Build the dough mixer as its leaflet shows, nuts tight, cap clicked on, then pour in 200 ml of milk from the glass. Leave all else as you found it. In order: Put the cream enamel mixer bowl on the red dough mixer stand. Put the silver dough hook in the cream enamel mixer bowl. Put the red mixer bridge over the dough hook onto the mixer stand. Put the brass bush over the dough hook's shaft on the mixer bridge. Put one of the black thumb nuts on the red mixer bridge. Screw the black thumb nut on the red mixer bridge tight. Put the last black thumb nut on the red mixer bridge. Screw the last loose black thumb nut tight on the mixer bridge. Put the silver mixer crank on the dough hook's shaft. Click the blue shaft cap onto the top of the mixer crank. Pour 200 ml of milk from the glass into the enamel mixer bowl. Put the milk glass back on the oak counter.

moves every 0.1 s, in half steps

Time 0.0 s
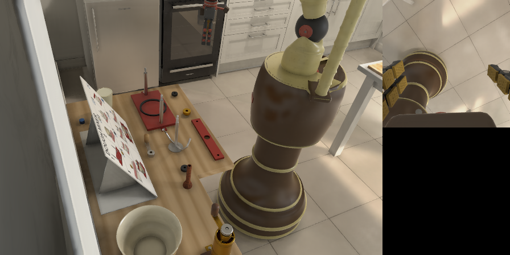C541 R536688642500600500510500600132e591540599

R501496498
B503504500
B510513500
B519525500
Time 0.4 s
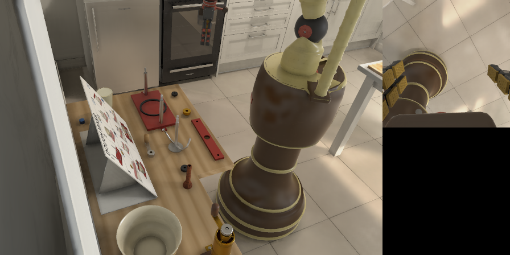C541 R534688640499600500510501600131e589540597

B527535500
R497498492 B533542500
B535546501
B534544501
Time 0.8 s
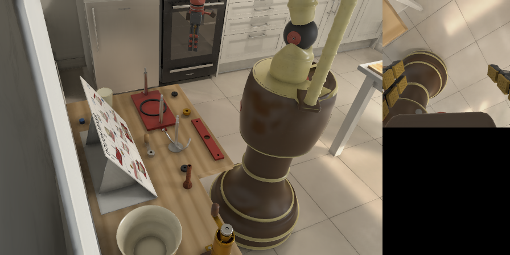C541 R517688622500600500509500600131e574540582

B529538500
B522529500
B513517500
hold
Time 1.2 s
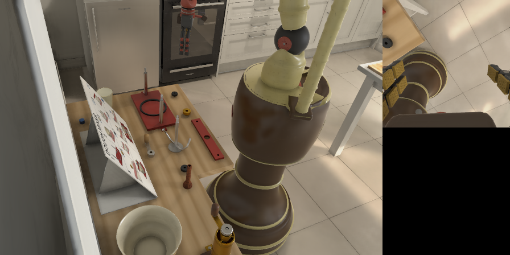C541 R509688612500600500509500600132e564540571

hold
hold
hold
hold
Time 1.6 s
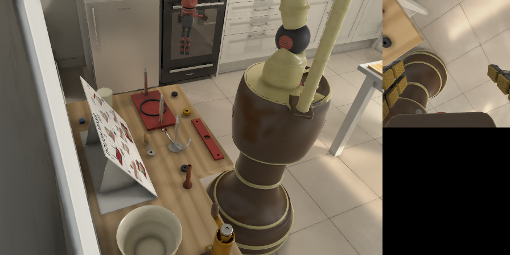C541 R509688614500600500510500600131e564540571

hold
hold
hold
hold
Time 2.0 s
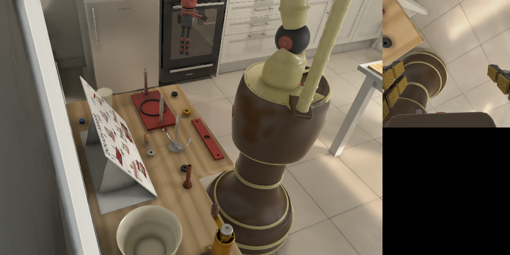C541 R509688614500600500509500600131e564540571

R501506498e495512502
R501520498e495526502
R502536496e495542502
R502546496e494550504
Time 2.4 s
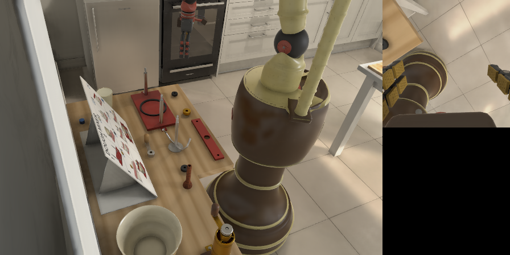C541 R509694614500600500509500600131e563545571

R502552496e490554506
R501546498e493550505
R501540498e495546502
R503536499e497544501
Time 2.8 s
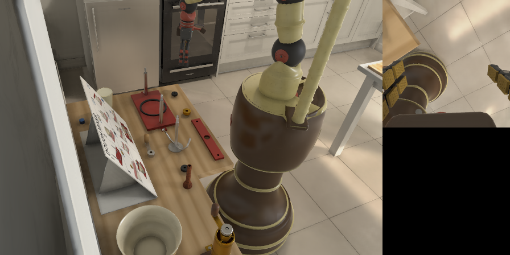C541 R509704613500600500510500600131e563555571

R503538499e495546502
R501538498e495546502
R501538498e496544500
R501528498e501540498
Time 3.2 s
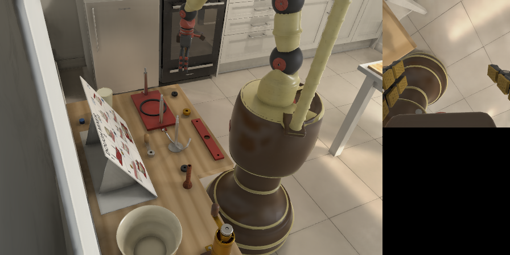C541 R509713613500600500509500600131e563564571

R503514499e502528496
hold
hold
R502498496
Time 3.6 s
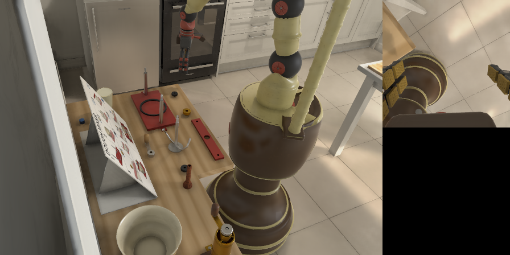C541 R509714614500600500510500600131e564566571

hold
R502498496500500500460
R505492485500500500460
R509482464500500500460
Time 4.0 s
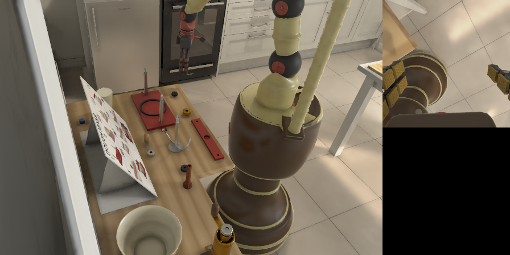C541 R510714612500600500510500600131e564566570

R513476437500502500500
R516476417
R520478403497502501460
R521478397497504501460
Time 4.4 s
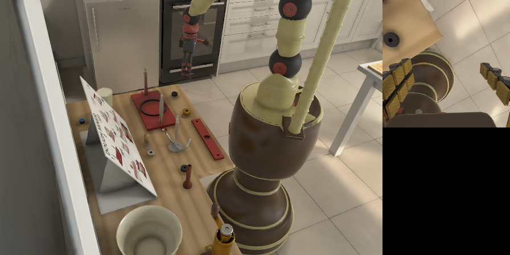C541 R513709594499600500511500599108e570561560

R523478393496504500460
R525478390496504500460
R523480389496504500460
R523480389496504500460
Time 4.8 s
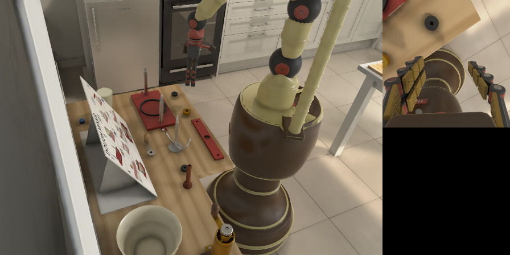C541 R519705572499600499514501599071e578555548

R522480391496504500466
R524480391496506500500
R524480391496506500500
R522480391494506499500
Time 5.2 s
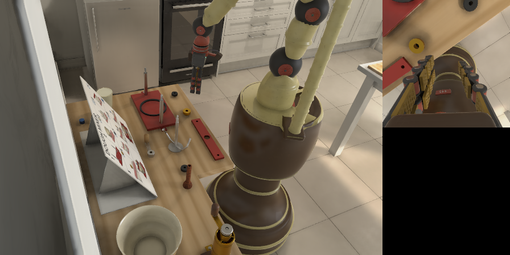C541 R524702549499600498518502598042e588552539

R522480391493504501500
R522480391493504501500
R522478391493506501500
R517478391494506499500
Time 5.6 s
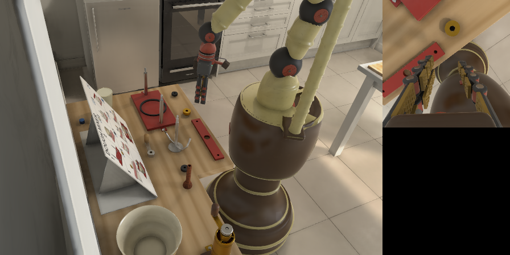C541 R529698526498600496522504597042e597550534

R511480390494506499500
R507480390494506499500
R502480390493506501500
R499478388493506501500
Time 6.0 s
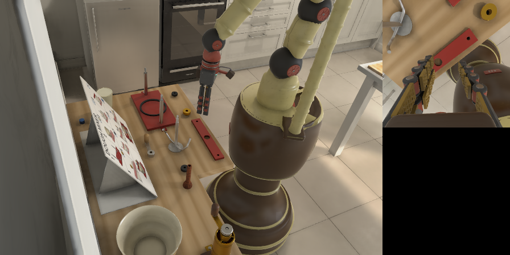C541 R530695503498600494526506596042e599550531

R492478389493506501500
R487478389
R482478391494504499500
R477480391493506501500
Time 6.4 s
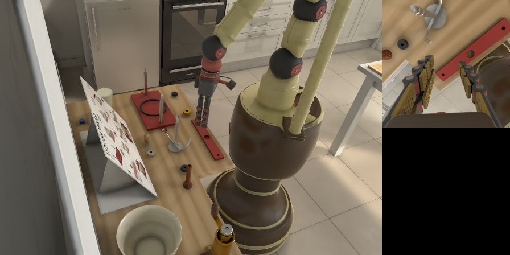C541 R528691480497600493530508595042e595550526

R472480393493506501500
R467478393495506502500
R465478394495506502500
R465480394495506502500
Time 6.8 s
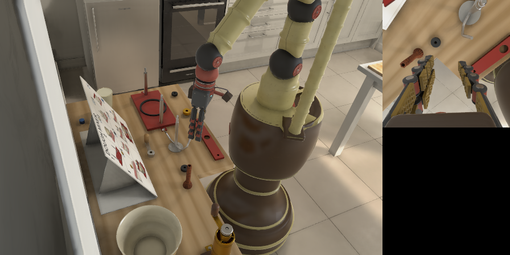C541 R521687458496599491534510594042e588552517

R465480394496506500500
R465478394496504500500
R465478394495504502500
R466480397495504502500
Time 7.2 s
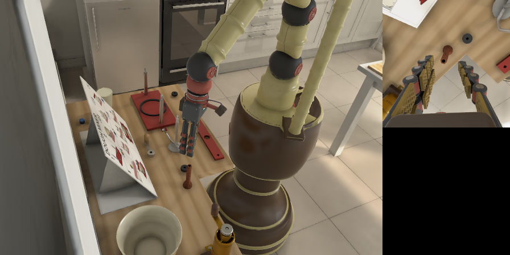C541 R514683435495599489537512592042e580555506

R464478396495504502500
R464480396495504502500
R465482394495504502500
R466486397496504503500
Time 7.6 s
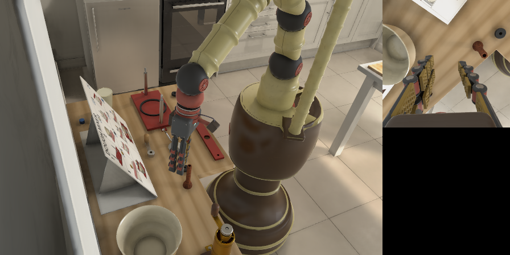C541 R507680413495599488540513591042e573561493

R467494398496504503500
R468504402496504503500
R473518418496504500500
R479530439
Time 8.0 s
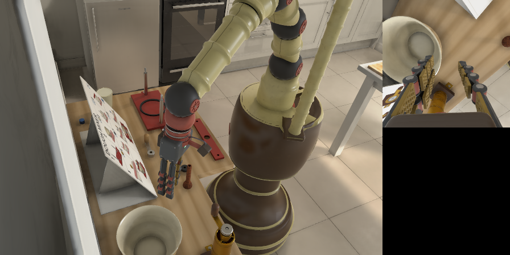C541 R501683393494599487542514589042e566571480

R489532463
R496528485
R501516498
hold
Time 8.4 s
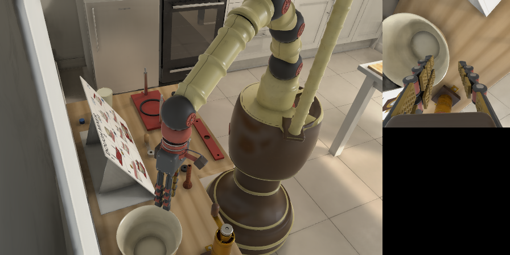C541 R500688390494599486542515589042e563575475

R502498501499500502500
hold
R502498501
R501510503
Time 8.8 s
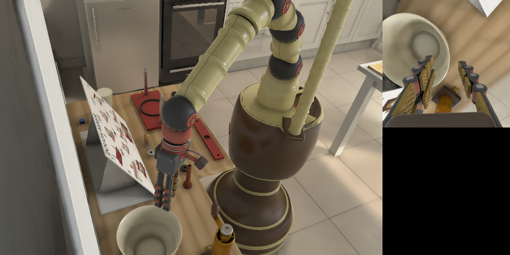C541 R500689390493599486542515589042e563575475

R498526504
R498546504
R495556502499500502500
R496558498
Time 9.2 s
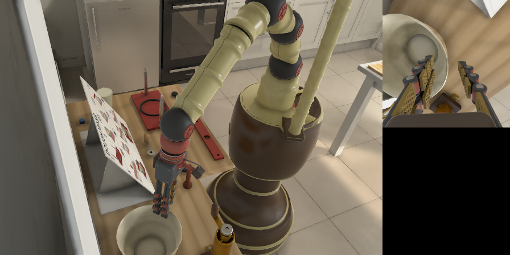C541 R499699390493599486542515589042e561579473

R499554497499500502460
R500540496497500501460
R501528498497500501460
R500514500
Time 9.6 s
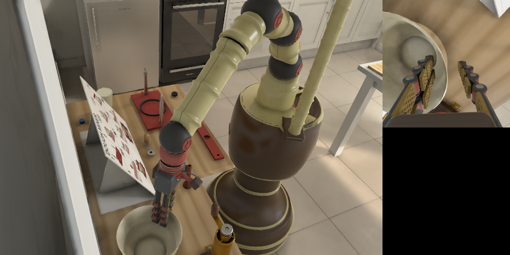C541 R498708389493599485542516589041e558584470

hold
R502496501500500500460
hold
hold
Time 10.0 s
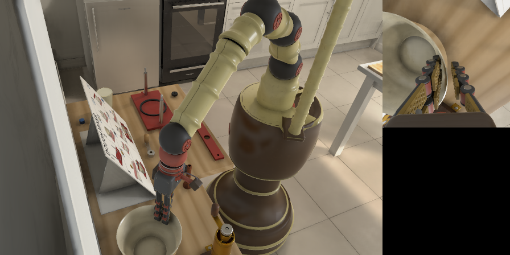C541 R498708389493599485542516589012e558584470

hold
hold
hold
hold
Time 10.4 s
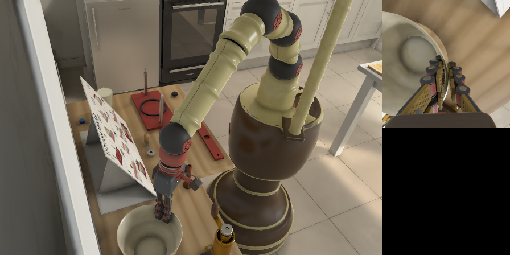C541 R498708388493599485542516589006e558584470

hold
hold
R505494504
R505492504
hold
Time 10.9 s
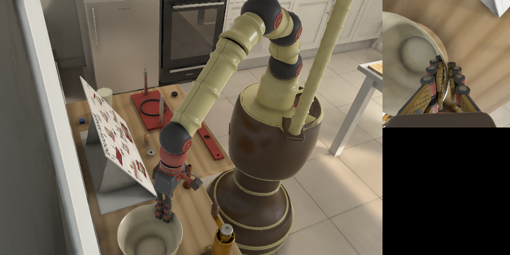C541 R498708389493599485542516589006e558584470

hold
hold
R502470501
R504444502
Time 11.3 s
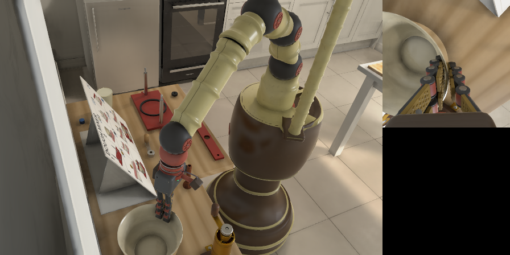C541 R499707389493599486542516589006e559583470

R502416505
R506400512
R507388521
R511388532
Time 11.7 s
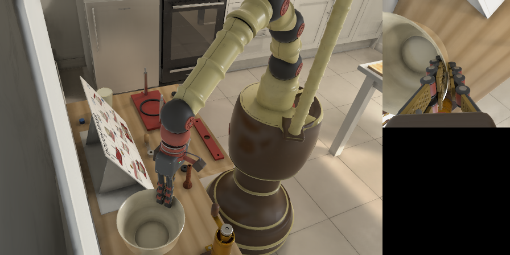C541 R499689391493599486542516589006e563575476

R514396549
R520406565
R524426583
R529444596
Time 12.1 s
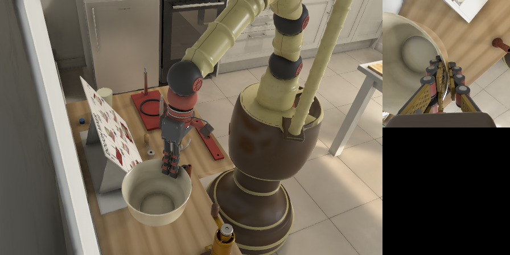C541 R503670404493599485542516589006e571563489

R529462605
R525472610
R519476612
R512476613
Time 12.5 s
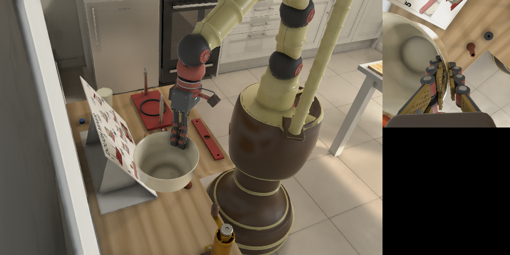C541 R507665426493599485542516589006e580555505

R507474614
R501474616
R495474615
R492476614
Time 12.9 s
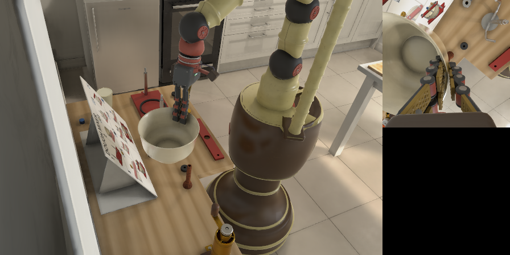C541 R506660449493599485542516589006e588550518

R488476612
R485476613
R484476615
R484476615
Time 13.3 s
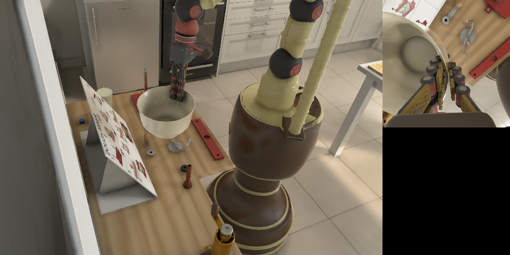C541 R503656472493599485542516589006e594548527

R485476613
R483474612
R483474614
R483476614
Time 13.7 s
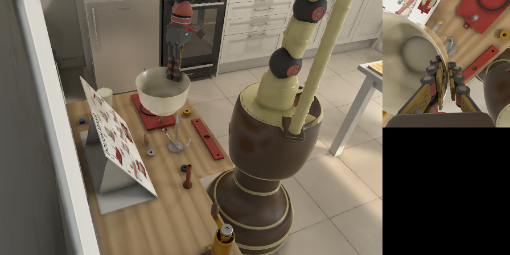C541 R499652495493599485542516589006e598547531

R483476614
R483476614
R483476614
R483478614
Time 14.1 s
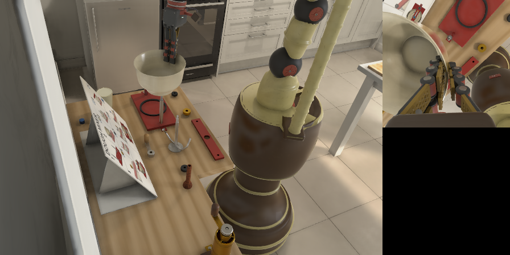C541 R494648518493599485542516589006e598547534

R483482614
R483492614
R484508610
R485526604
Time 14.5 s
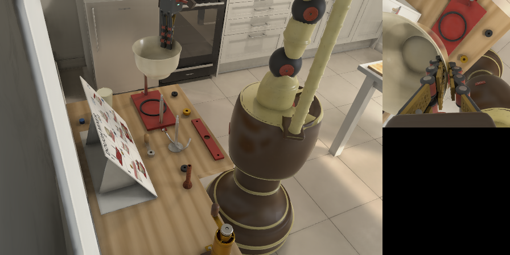C541 R490647541493599485542516589006e593547537

R488548590
R492566572
R494586553e448512526
R498598537e443516526
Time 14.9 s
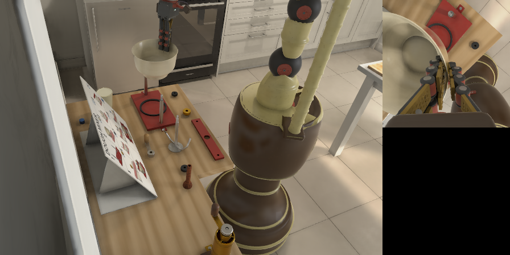C541 R487660556493599486542516589006e584550541

R499606520e444520524
R502604510e445526522
R503590504e451524518
R504572500e456522517
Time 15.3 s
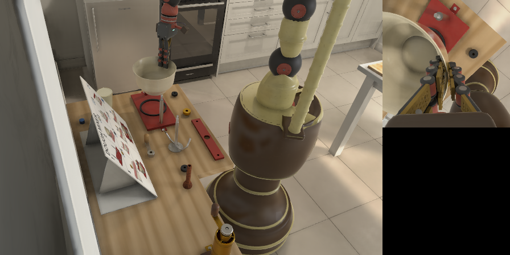C541 R486682559493599486542515589006e574554545

R503550499e467518513
R503532499e475514510
R502514501e483510507
Re488506506
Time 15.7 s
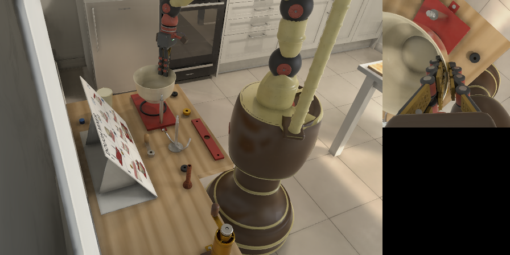C541 R486690559493599486542515589006e570556546

hold
hold
hold
R503496499496500503500
R501496498
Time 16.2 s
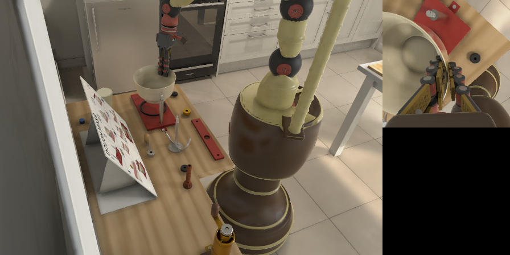C541 R486690559493599486542516589006e570556546

hold
hold
hold
R499508497497500501500
R494524495495500502500
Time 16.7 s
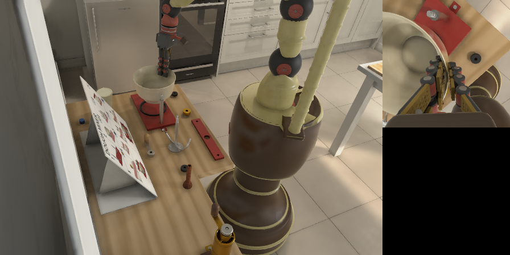C541 R486691559492599485542516589006e569557546

R492536494494500504500
R494536495
R501534498
R503530499
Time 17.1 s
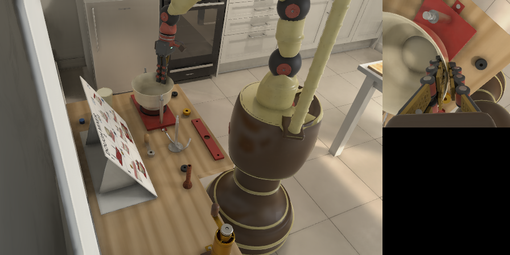C541 R484700558492598484542518589006e564560548

R502524501
R503518499
R503512499
R503506499
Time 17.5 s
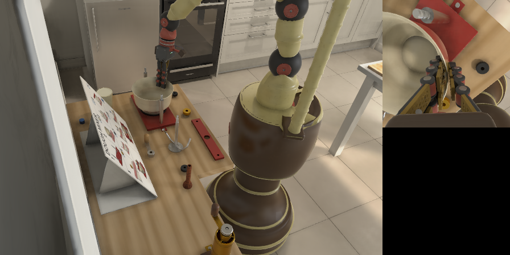C541 R484705557491598484542518589006e561562549

R502502501
hold
hold
R502496501499500502500
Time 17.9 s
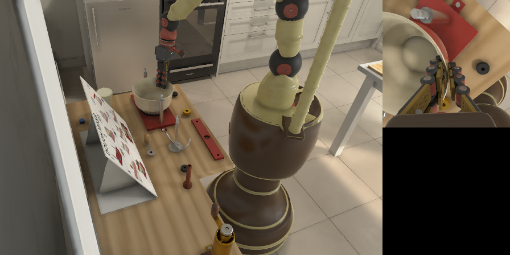C541 R484705558491598483542519589006e560562549

hold
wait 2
R502494501
hold
R502494501497500501500
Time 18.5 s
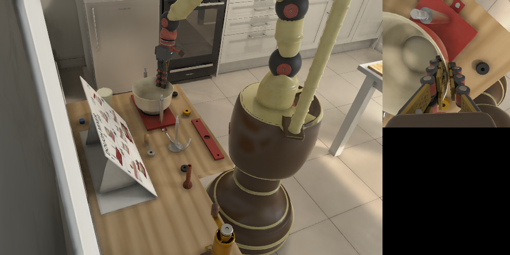C541 R484705558491598483542519589006e561562549

hold
R503496499500500500523
hold
hold
